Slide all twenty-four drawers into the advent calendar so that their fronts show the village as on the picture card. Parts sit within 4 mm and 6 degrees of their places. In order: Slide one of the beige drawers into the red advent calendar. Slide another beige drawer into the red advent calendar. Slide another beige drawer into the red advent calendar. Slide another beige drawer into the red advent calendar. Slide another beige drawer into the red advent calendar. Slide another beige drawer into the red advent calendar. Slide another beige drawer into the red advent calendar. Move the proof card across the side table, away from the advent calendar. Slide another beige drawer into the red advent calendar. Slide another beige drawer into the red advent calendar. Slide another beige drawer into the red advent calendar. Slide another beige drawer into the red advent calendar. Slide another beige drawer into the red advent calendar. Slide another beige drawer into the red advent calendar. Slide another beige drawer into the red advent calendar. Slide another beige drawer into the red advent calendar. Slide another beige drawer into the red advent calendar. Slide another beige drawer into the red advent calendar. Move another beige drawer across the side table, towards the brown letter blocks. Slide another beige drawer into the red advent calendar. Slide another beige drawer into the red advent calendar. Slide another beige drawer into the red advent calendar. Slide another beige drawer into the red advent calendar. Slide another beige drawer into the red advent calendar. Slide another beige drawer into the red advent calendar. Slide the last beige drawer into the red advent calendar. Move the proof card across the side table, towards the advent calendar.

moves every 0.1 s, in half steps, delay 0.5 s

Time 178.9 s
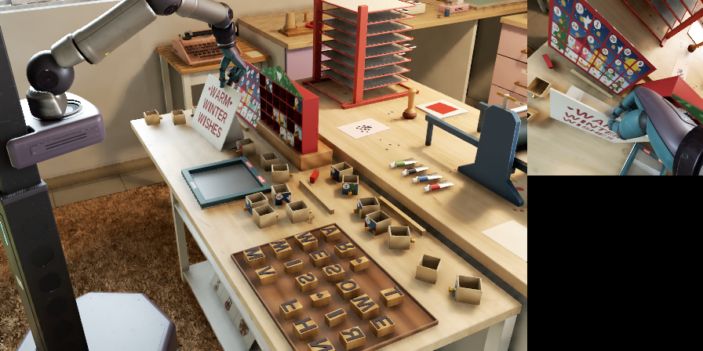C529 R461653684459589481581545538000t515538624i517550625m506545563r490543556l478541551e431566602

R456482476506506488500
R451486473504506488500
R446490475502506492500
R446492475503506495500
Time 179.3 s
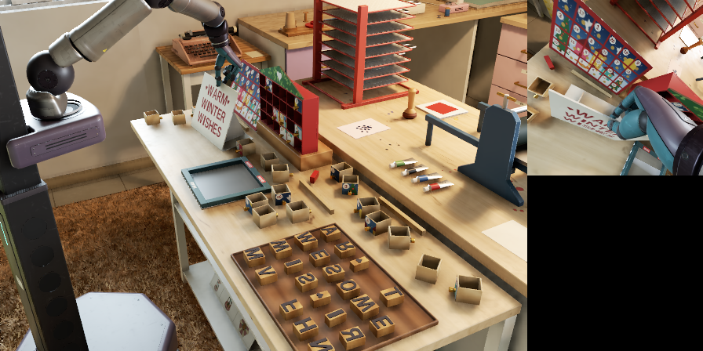C529 R457650682465592484584538538000t515538624i517550625m506545563r490543556l478541551e428559599

R447494475
R447496475501504498500
R448500474
R448502474
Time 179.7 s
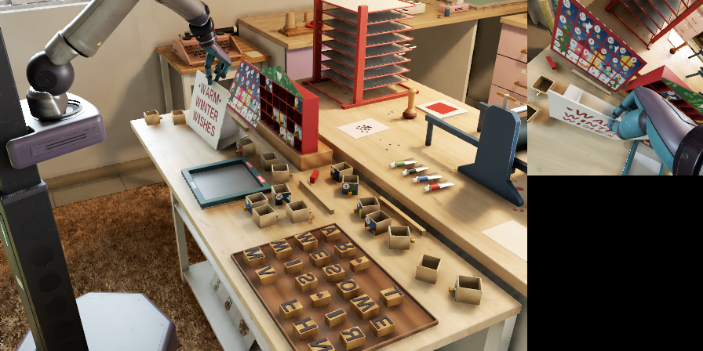C529 R449648678471595488588531536000t515538624i517550625m506545563r490543556l478541551e420550596

R449504472500502500500
R449504472
R451504473
R453504474
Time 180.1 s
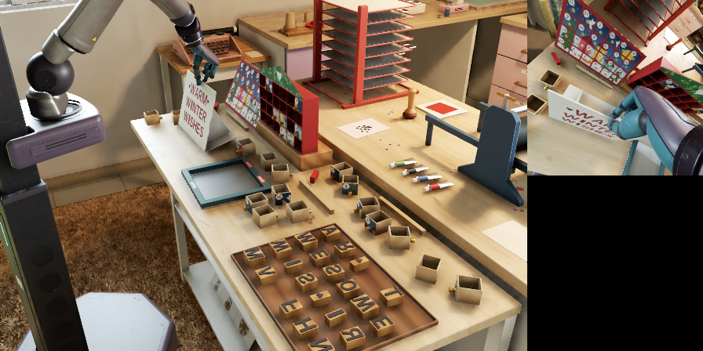C529 R441647674473596490589529534000t515538624i517550625m506545563r490543556l478541551e415545594

R456502476
R459502479
R463500481
R466502483
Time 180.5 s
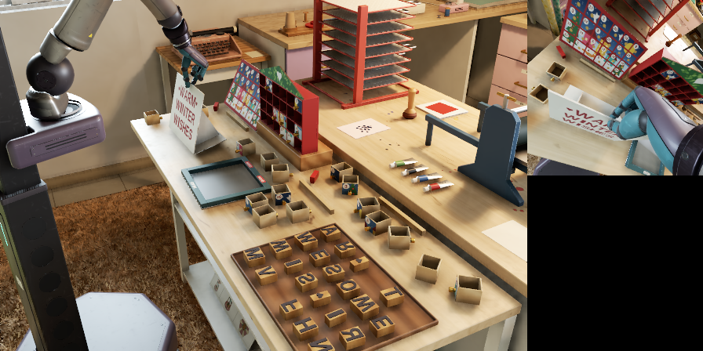C529 R432647670473596490590529533000t515538624i517550625m506545563r490543556l478541551e410541592

R471502485
R475502487
R480502490
R482502491
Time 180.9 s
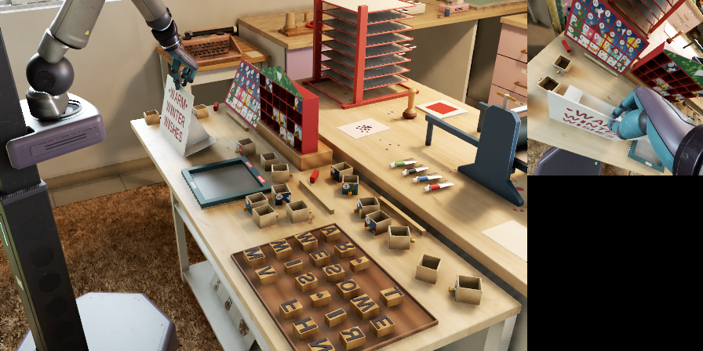C529 R425647667473596490590529533000t515538624i517550625m506545563r490543556l478541551e406537591

hold
hold
R498502499
hold
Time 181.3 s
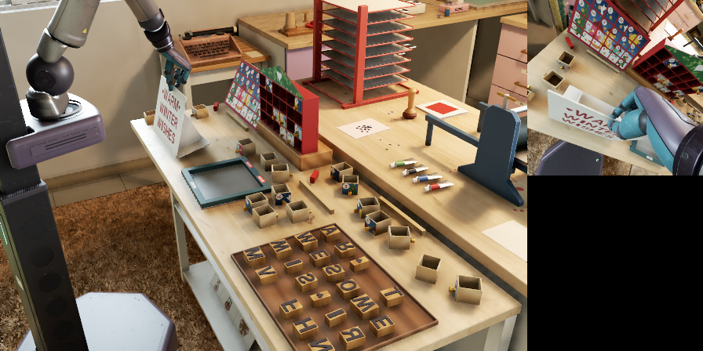C529 R421647665473596490590529533000t515538624i517550625m506545563r490543556l478541551e403536590

hold
R501506503497502501500
R504512505496502503500
R511516510495502506500
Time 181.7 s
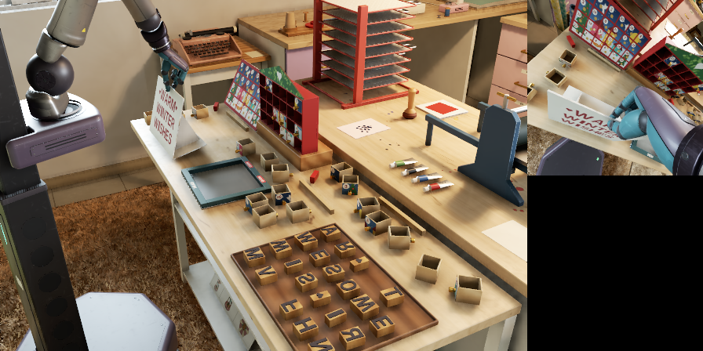C529 R419647664473596490590529533000t515538624i517550625m506545563r490543556l478541551e402535590

R517518511493502510500
R520518513492502512500
R521518511492502512500
R520518510494500512500
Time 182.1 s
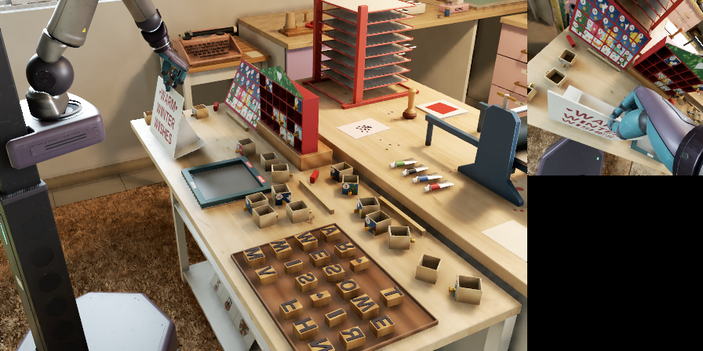C529 R419648665472595489590530532000t515538624i517550625m506545563r490543556l478541551e403536591

R519516507494500512500t504516494l500501500
R517516506495500511500
R514514507495500509500
R511512505496500507500e512510506
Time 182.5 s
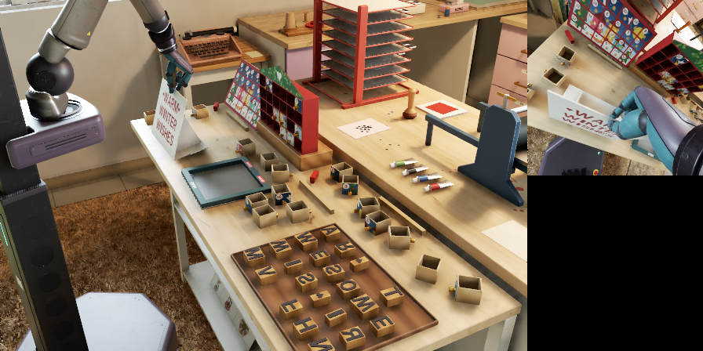C529 R422651667466593485588537530000t515538624i517550625m506545563r490543556l478541551e410541593

R507512504496500507500
hold
hold
hold
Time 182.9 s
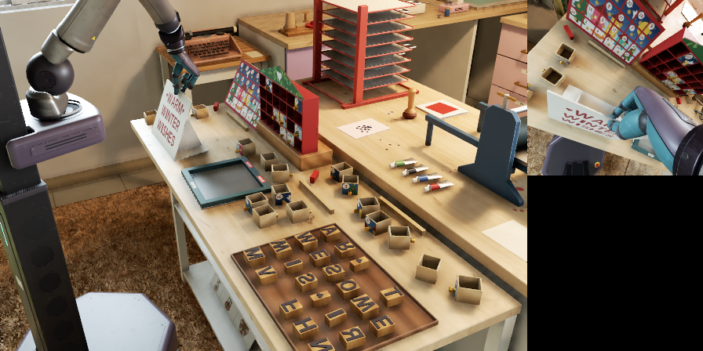C529 R426652668460590482585544528000t515538624i517550625m506545563r490543556l478542551e416546594

Rt503512496i502488495
Rt501504499i501496499
Rt500499500i500501500
Rt500497500i499503500
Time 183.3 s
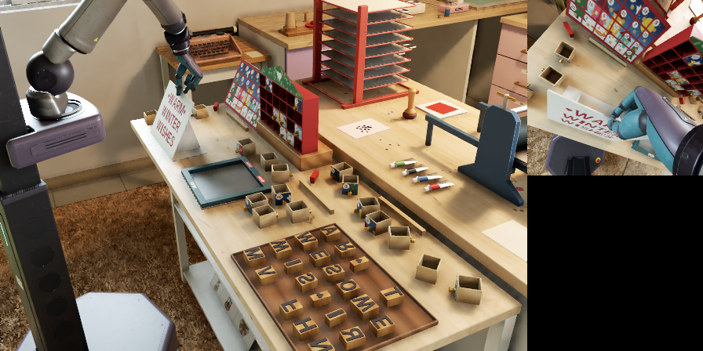C529 R427653669457588481584547527000t515538624i517550625m506545563r490543556l478542551e418547595

Rt500495500i499505500
Rt501483499i498522499m500499505r500498503l501498504
Rt501481499i498529497m500500506r500498506l500499503
Rt500489500i499521498m500500506r500499504l501498506
Rt499498500i499507499m500501504r500500503
Rt500503501i500497502m500499505r500500502l500500503
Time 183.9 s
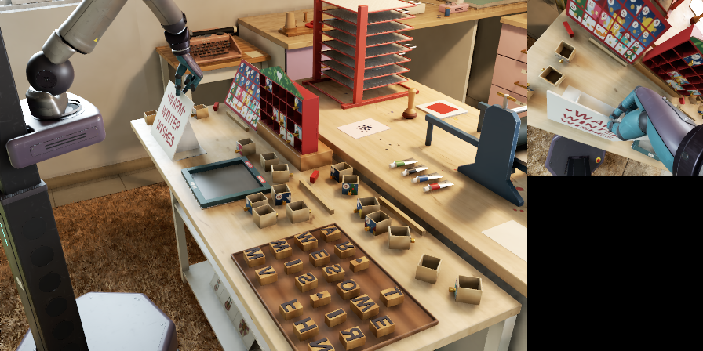C529 R427654669457588481584547527000t515534624i517550625m506545563r490543556l478542551e418547595

Rl500500502
Rm500500502r500500502l500500502
Rt500501500m500500502r500500502l501499502
Rr500500502
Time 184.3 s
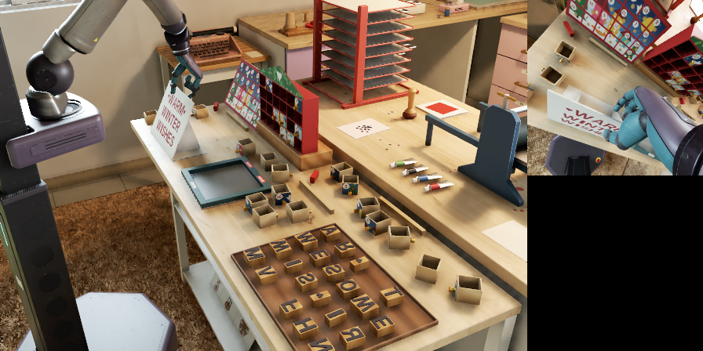C529 R427654669457588481584547527026t515519624i515576624m506545570r490541561l479540556e418547596

Rr500500502
hold
Rr500499501
Rr500499501
hold
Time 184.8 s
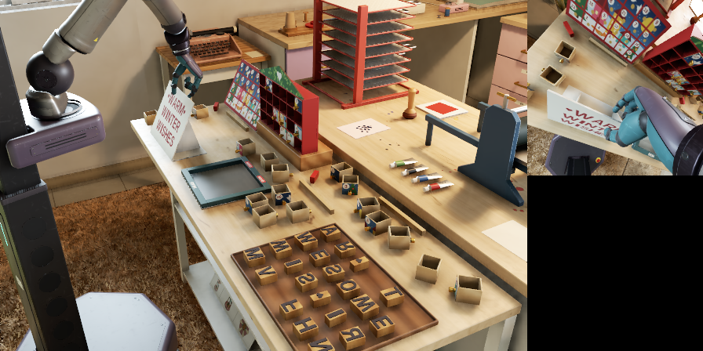C529 R427654669457588481584547527021t515522624i515572626m506544574r490541565l479539559e418547595

R503496499
R508486502
R516470508498500499500t500499500i500501500
R523458512
R529452522496498495500t500496500i500504500
R532452534492498489500
R531468554487496482500t500494500i500505500
R526492572481494475500t500496500
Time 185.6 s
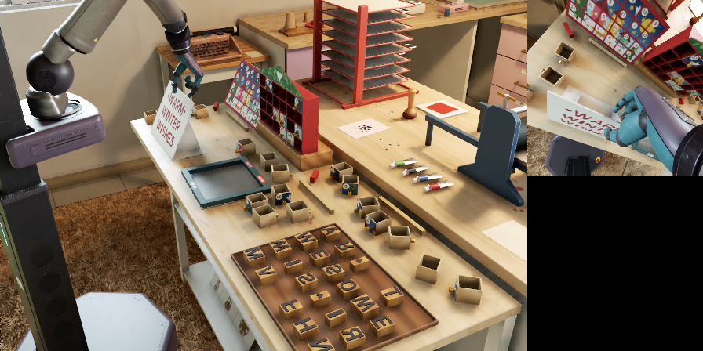C529 R428651669457588481584547527021t515522624i515572626m506544574r490540566l479539559e418547595

R520516584478492473500t500496500i500504500
R514534592475492469500
R504546594474492467500t500497500i500503500
R491556592474490467500
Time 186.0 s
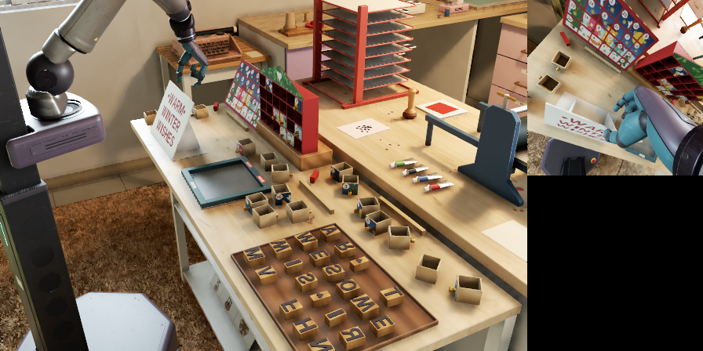C529 R433643675462589476586544526027t515518624i515576626m506544575r490540566l479539559e417547599

R476560587474490467500t500498500i500502500
R464562576473490466500
R448558568473490466500t500499500
R435556561474490467500t500499500
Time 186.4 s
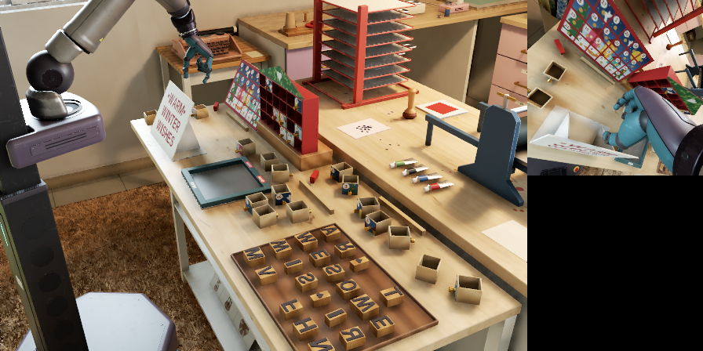C529 R437648689478590462591533525033t515514624i515580626m506544575r490540566l479539559e417555619

R429552556475490469500
R428552549479492471500
R431550539480494474500
R434548529482494478500
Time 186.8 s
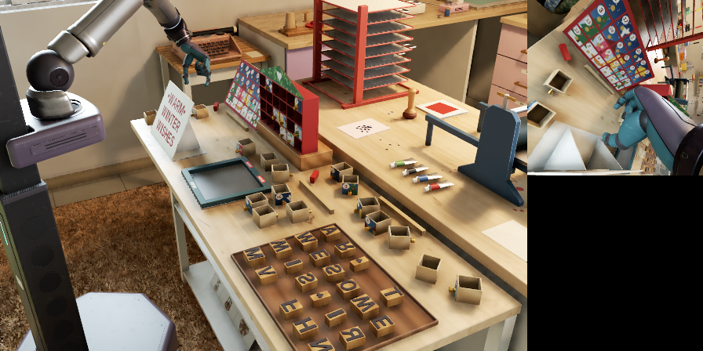C529 R433657703497585447595520526035t515512625i515582626m506544575r490540566l479539559e410568641

R442548522485494481500
R451548518488496485500
R462550512490496488500
R473550509493498492500
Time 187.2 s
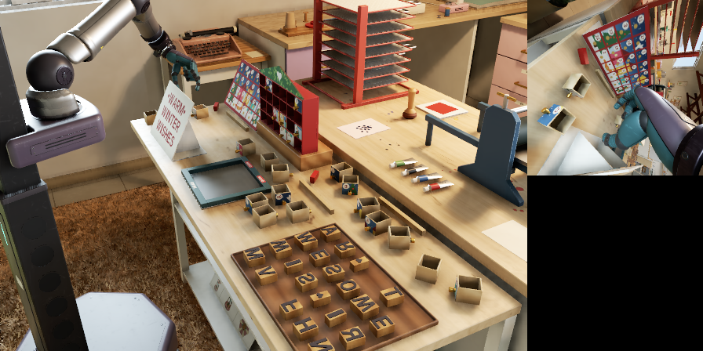C529 R422665712513576436596508528036t515512625i515582626m506544575r490540566l479539559e397581657

R485548503
R494542499
R497532496
R499518497
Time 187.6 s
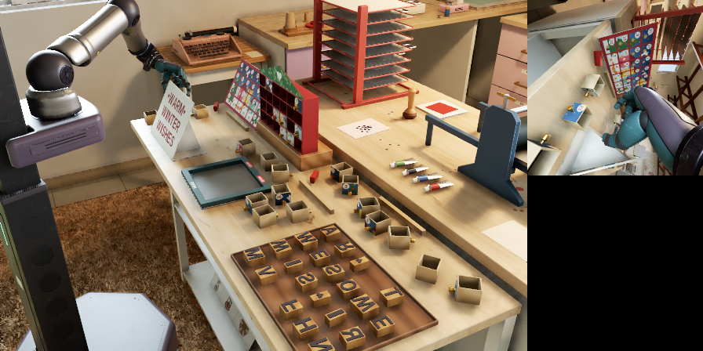C529 R413673715522568430595501531036t515512625i515582626m506544575r490540566l479539559e387592665

hold
hold
hold
hold
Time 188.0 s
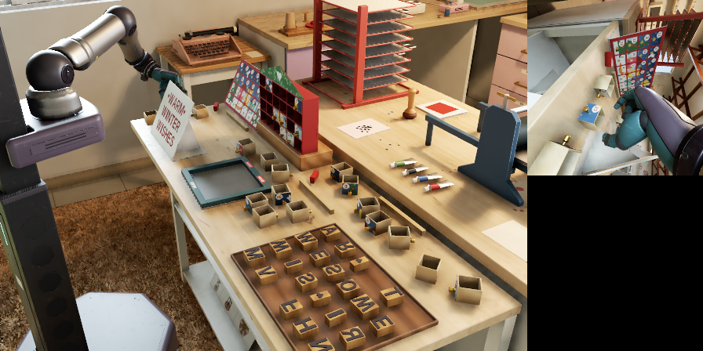C529 R412680716523567429595500531036t515512625i515582626m506544575r490540566l479539559e385598667

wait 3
R501512498
R501526498
R500536500
R502536501
R502532501
R501526498
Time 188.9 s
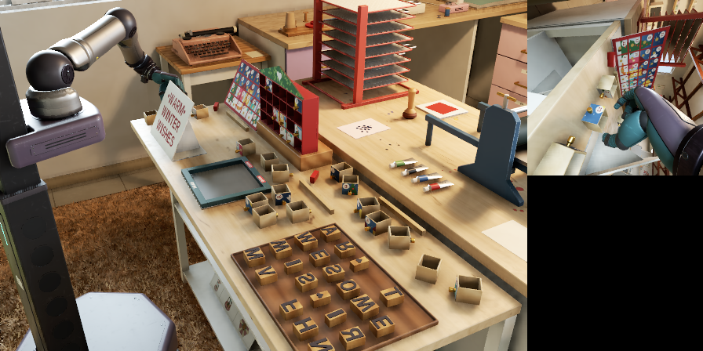C529 R412681716523567429595500531036t515512625i515582626m506544575r490540566l479539559e385599668

R499518497
hold
hold
hold
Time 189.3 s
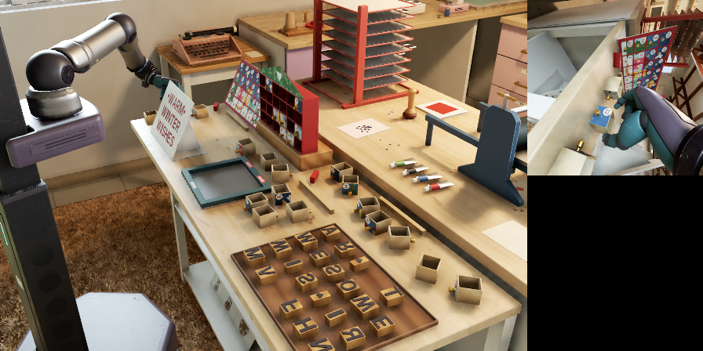C529 R412687716523567429595500531036t515512625i515582626m506544575r490540566l479539559e384604668

Rt500505500i500495500
hold
Ri500495500
Rt500504500i500494500
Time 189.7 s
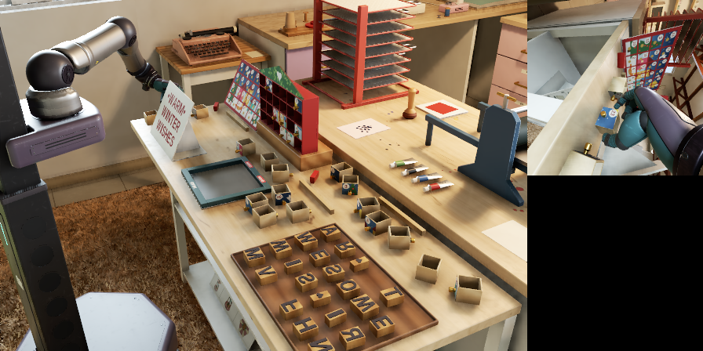C529 R412689716523567429595500531036t515512625i515582626m506544575r490540566l479539559e383606669

Rt500504500i500494500
Rt500504500i500494500
Rt500501499i500497499
Rt501506499i501493499m500500498r500500499l500500499
Rt501511498i501489498m500500497r500500497l500500497
